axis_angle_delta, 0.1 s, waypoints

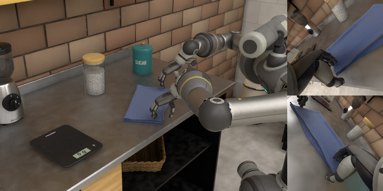R 569 -336 428, 0 0 -100, 99 14 0, 46, tips 13 10 104, 18 69 106, 3 69 106, -11 69 102, -23 71 92. L 633 -61 427, 1 0 -100, -98 22 -1, 46, tips 13 -10 104, 18 -69 105, 4 -69 105, -11 -69 102, -23 -70 92. Camera 794 1092 1093, -6 -89 -45, -100 7 1

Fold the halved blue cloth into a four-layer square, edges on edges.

right position: -1.2 1.0 4.6; rotation: -0.24 0.97 0.01 3.6; gripper: 4.7; thumb: 0.0 0.0 0.0; index: 0.0 0.0 0.0; middle: 0.0 0.1 -0.1; ring: 0.0 -0.1 0.1; little: 0.0 0.0 0.0
left position: -1.2 0.5 4.3; rotation: 0.26 0.97 0.00 3.9; gripper: 4.7; thumb: 0.0 0.1 0.0; index: 0.0 -0.1 0.0; middle: 0.0 0.0 0.0; ring: 0.0 0.0 0.0; little: 0.0 0.0 0.0
